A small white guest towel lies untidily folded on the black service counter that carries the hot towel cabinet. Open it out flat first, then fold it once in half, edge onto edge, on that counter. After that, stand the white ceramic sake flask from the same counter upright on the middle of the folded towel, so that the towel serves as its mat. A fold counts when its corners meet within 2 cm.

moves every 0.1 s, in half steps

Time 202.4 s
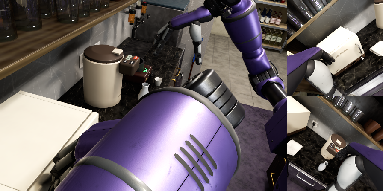C533 R555608508500600500405500530168t526481716i537682718m507683719r478684713l451681680e668624498 L494624340500600500596500471168t526518716i537318718m507317719r478316713l451319680e475560222

R504500498 L502498498
R502498498
L504496498
Re506474501 L504492498e494508495
L504488500e494504495
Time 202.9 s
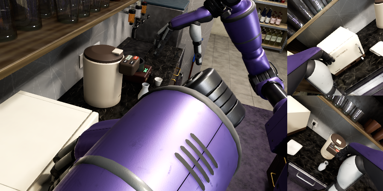C533 R555608508500600500405500530168t526481716i537682718m507683719r478684713l451681680e667625498 L494623340500600500596500471168t526518716i537318718m507317719r478316713l451319680e475560222

L504484500e496500496
Re504478500 L504486498e497500494
R502500498e504478500 L502482498e495498493
Re504476498 L502478498e495494493
Re504474498 L504474498e497490494
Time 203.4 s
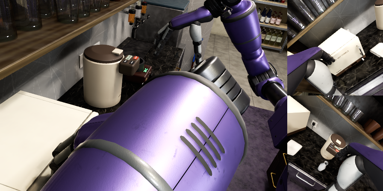C533 R555608508500600500405500530168t526481716i537682718m507683719r478684713l451681680e667626497 L494618340500600500596500471168t526518716i537318718m507317719r478316713l451319680e476555221

Re504476498 L504474500e497490494
Re504476498 L504472500e496488496
R502500498e502474498 L502468500e497484494
Re502476498 L504466498e497482494
Re502476498 L504464498e497480494
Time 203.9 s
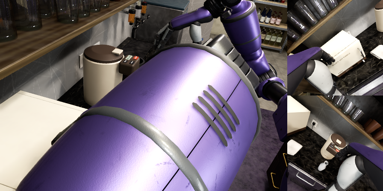C533 R555609508500600500405500530168t526481716i537682718m507683719r478684713l451681680e666626495 L494610340500600500596500471168t526518716i537318718m507317719r478316713l451319680e477547221

Re502474496 L502462498e497478494
Re502474496 L502462498e497476494
Re503474494 L504460498e497476494
Re503474494 L504458498e496474496
Re503472494 L502456500e496472496
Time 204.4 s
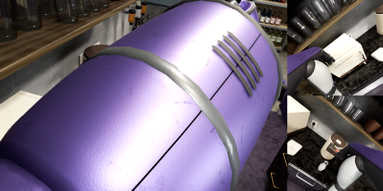C533 R555609508500600500405500530168t526481716i537682718m507683719r478684713l451681680e666626492 L494599340500600500596500471168t526518716i537318718m507317719r478316713l451319680e478536220

Re503472494 L502456500e496472496
Re501472494 L504454498e496472496
Re501474494 L504452498e496472496
Re501472494 L504452500e496472496
Re503472494 L504454500e496472496
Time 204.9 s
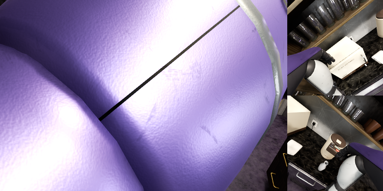C533 R555609508500600500405500530168t526481716i537682718m507683719r478684713l451681680e668624487 L494587340500600500596500471168t526518716i537318718m507317719r478316713l451319680e479523220

Re501472494 L504452500e496472496
Re501474494 L504454498e496474496
Re501474494 L502460498e494478495
Re501472494 L502462498e494478495
Re501472494 L504460498e494478495
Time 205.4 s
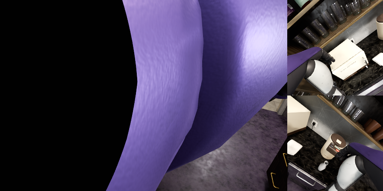C533 R555609508500600500405500530168t526481716i537682718m507683719r478684713l451681680e669622483 L494576340500600500596500471168t526518716i537318718m507317719r478316713l451319680e479512219

Re499472494 L504460500e494478495
Re499472494 L504460500e494478497
Re499472494 L504458500e494476497
Re499472494 L504458498e494476495
Re499472494 L504462498e492478495
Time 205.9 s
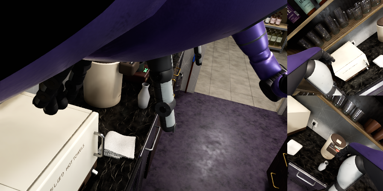C533 R555609508500600500405500530168t526481716i537682718m507683719r478684713l451681680e672619478 L494565340500600500596500471168t526518716i537318718m507317719r478316713l451319680e480501219

Re499470494 L504462498e492478497
Re499470492 L504460500e492478497
R502496498e497470492 L504458500e492476497
Re497470492 L504460498e492476497
Re499468492 L504462498e492476497
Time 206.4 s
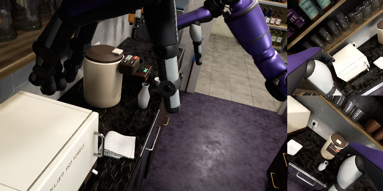C533 R555609508500600500405500530168t526481716i537682718m507683719r478684713l451681680e674614472 L494555340500600500596500471168t526518716i537318718m507317719r478316713l451319680e480490219

Re497470494 L504466498e492480497
Re494474497 L504468500e492484497
Re492476499 L504470500e492488495
Re492476501 L504472500e492490495
Re490476503 L504472498e492492495
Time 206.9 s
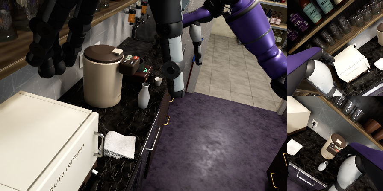C533 R555609508500600500405500530168t526481716i537682718m507683719r478684713l451681680e677610467 L494547340500600500596500471168t526518716i537318718m507317719r478316713l451319680e480481219

R504496498e489478505 L504476498e492496495
Re489480507 L504478498e492498495
Re487482507 L504482498e492502497
L504484500e492504497
L504488500e492508497
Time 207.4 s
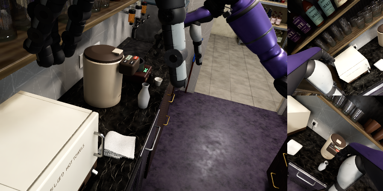C533 R555609508500600500405500530168t526481716i537682718m507683719r478684713l451681680e678607465 L494543340500600500596500471168t526518716i537318718m507317719r478316713l451319680e480477219

R502496498 L504490498e494508495
hold
hold
hold
hold
